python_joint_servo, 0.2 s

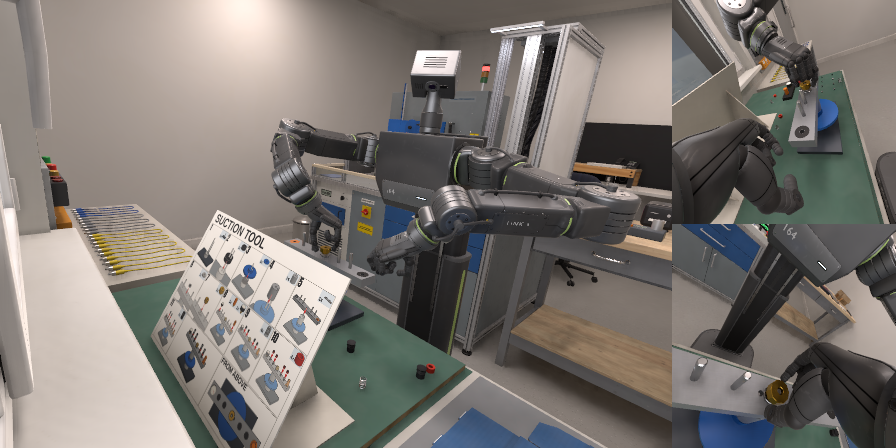R joints 98 13 -111 78 140 -81 -105, 442 5 979, 0 0 -100, -92 39 1, 21, tips 13 16 104, 12 63 105, 6 37 62, -8 34 56, -18 32 49. L joints 67 71 -72 113 107 -57 -17, 440 211 982, -21 -15 -96, -57 82 0, 17, tips 14 -19 90, 14 -60 92, 5 -37 62, -8 -34 55, -18 -33 50. Torso joints 738. Base. Camera 992 626 1273, -66 -70 -27, -74 66 8
right.servo_j([1.716, 0.236, -1.929, 1.359, 2.440, -1.406, -1.827])
right.gripper.move(0.021)
right.move_thumb(0.013, 0.016, 0.104)
right.move_index(0.012, 0.063, 0.105)
right.move_middle(0.006, 0.037, 0.062)
right.move_ring(-0.008, 0.034, 0.056)
right.move_little(-0.018, 0.032, 0.049)
left.servo_j([1.173, 1.241, -1.259, 1.971, 1.859, -0.994, -0.292])
left.gripper.move(0.017)
left.move_thumb(0.014, -0.019, 0.090)
left.move_index(0.014, -0.060, 0.092)
left.move_middle(0.005, -0.037, 0.062)
left.move_ring(-0.008, -0.034, 0.055)
left.move_little(-0.018, -0.033, 0.050)
torso.move(0.738)
base.move(0.000, 0.000, 0.000)

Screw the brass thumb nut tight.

right.servo_j([1.714, 0.233, -1.931, 1.358, 2.438, -1.403, -1.825])
right.gripper.move(0.018)
right.move_thumb(0.013, 0.019, 0.104)
right.move_index(0.013, 0.060, 0.105)
right.move_ring(-0.008, 0.034, 0.055)
right.move_little(-0.017, 0.032, 0.049)
left.servo_j([1.172, 1.241, -1.259, 1.970, 1.861, -0.993, -0.294])
left.move_thumb(0.013, -0.019, 0.091)
